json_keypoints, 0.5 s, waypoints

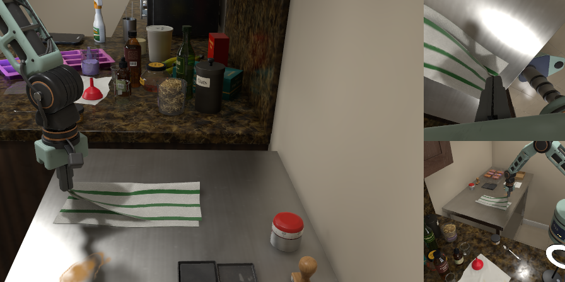R 345 -464 62, 0 0 -100, -100 5 0, 0. Camera -46 -1138 576, 70 55 -45, 64 -77 6
{"arm": {"points": [345.1, -464.5, 182.2, 355.4, -464.7, 62.3, 335.1, -463.7, 62.2]}}

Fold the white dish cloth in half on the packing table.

{"arm": {"points": [328.0, -455.9, 124.4, 338.1, -456.2, 4.4, 318.1, -455.1, 4.4]}}
